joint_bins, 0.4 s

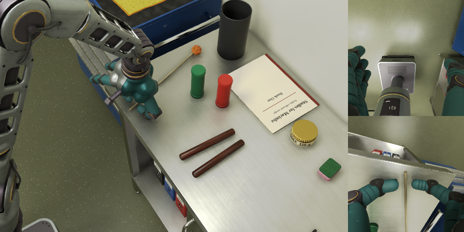R joints 33 2 -44 123 12 34 -102, 202 -691 362, 18 0 -98, 95 26 17, 30, tips 0 -33 207, 37 163 207, 0 26 210, -37 164 207. L joints -34 48 -9 80 -13 62 124, 699 -126 433, 0 0 -100, 0 -100 0, 202, tips 0 120 232, 37 -117 234, 0 -117 234, -37 -117 234. Torso joints 10. Camera -630 -329 1605, 48 -30 -83, -54 -84 -1

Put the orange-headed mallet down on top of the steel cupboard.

123 110 133 124 100 142 157 34 128 133 127 128 128 128 128 128 128 128 128 128 128 128 128 128 128 128 128 255 128 128 128 128 128 128 128 128 128 128 128 128 128
